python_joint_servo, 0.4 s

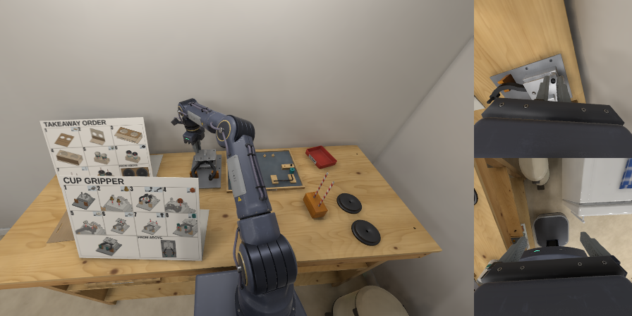R joints -39 18 -3 97 -16 78 41, 373 -49 254, 0 0 -100, 0 -100 0, 110. L joints 100 45 -34 42 34 80 31, -145 766 84, 0 0 -100, 45 89 0, 14. Torso joints 529. Base. Head 84 45. Camera -21 83 686, 8 70 -71, 99 -11 0
right.servo_j([-0.674, 0.316, -0.053, 1.690, -0.272, 1.354, 0.711])
right.gripper.move(0.110)
left.servo_j([1.744, 0.791, -0.589, 0.739, 0.595, 1.397, 0.538])
left.gripper.move(0.014)
torso.move(0.529)
base.move(0.000, 0.000, 0.000)
head.move(1.464, 0.784)

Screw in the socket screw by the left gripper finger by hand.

left.servo_j([1.747, 0.793, -0.589, 0.733, 0.595, 1.401, 0.539])
left.gripper.move(0.008)
